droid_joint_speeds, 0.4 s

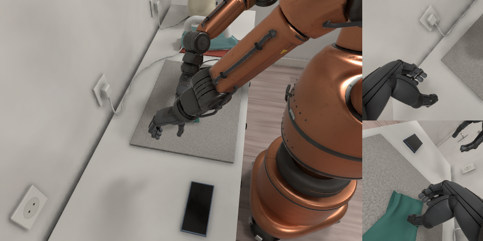R joints 15 87 50 70 -62 38 -39, 552 85 71, 0 -1 -100, 20 98 0, 40, tips 13 13 104, 17 66 105, 3 66 105, -11 66 102. L joints 9 38 -11 103 16 -1 -37, 557 293 179, -1 0 -100, -100 -2 1, 41, tips 12 -12 104, 18 -66 106, 4 -65 105, -11 -66 102. Torso joints 195. Camera 415 685 730, 17 -61 -77, -97 -22 -3

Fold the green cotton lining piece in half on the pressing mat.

[-0.17, 0.31, 0.25, -0.58, 0.22, 0.54, -0.89, 0.50, 0.000, 0.000, 0.000, 0.000, 0.000, 0.000, 0.000, 0.000, 0.000, 0.000, 0.000, 0.000, 0.07, -0.01, 0.05, -0.04, -0.04, 0.05, -0.03, 0.50, 0.000, 0.000, 0.000, 0.000, 0.000, 0.000, 0.000, 0.000, 0.000, 0.000, 0.000, 0.000, 0.000]
